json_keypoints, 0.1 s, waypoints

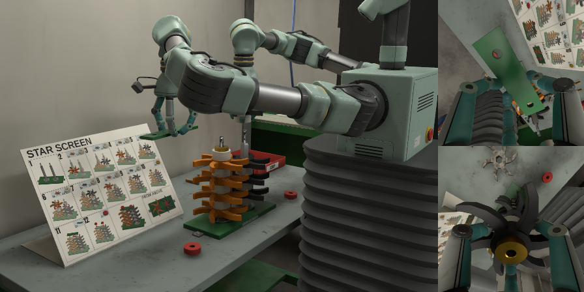R 425 97 1077, 0 0 -100, -100 -7 0, 45, tips 0 -30 146, 26 15 145, -27 16 145. L 436 389 1079, 0 0 -100, 100 0 0, 38, tips 0 38 147, 14 -16 142, -14 -16 142. Base. Camera -348 1234 1331, 59 -77 -25, -80 -61 1
{"right": {"points": [424.4, 97.7, 1197.1, 457.2, 99.7, 1077.2, 392.1, 95.3, 1077.1], "thumb": [0.0, -30.4, 145.6], "index": [26.4, 15.5, 145.4], "middle": [-26.8, 15.5, 145.4]}, "left": {"points": [436.5, 389.4, 1198.8, 465.4, 389.3, 1078.8, 407.4, 389.3, 1078.8], "thumb": [0.0, 37.9, 146.9], "index": [14.4, -16.0, 142.5], "middle": [-14.4, -16.0, 142.1]}, "base": [0.0, 0.0, 0.000]}

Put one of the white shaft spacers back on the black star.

{"right": {"points": [401.8, 114.7, 1185.1, 426.6, 116.6, 1065.0, 376.0, 113.2, 1065.3], "thumb": [0.0, -10.9, 138.1], "index": [2.5, 1.8, 134.0], "middle": [-3.6, 0.7, 134.4]}, "left": {"points": [436.4, 389.2, 1200.9, 458.6, 389.1, 1080.9, 414.3, 389.1, 1080.9], "thumb": [0.0, 13.9, 139.4], "index": [6.4, -3.9, 136.4], "middle": [-6.7, -3.8, 136.3]}, "base": [-0.2, 0.0, 0.000]}
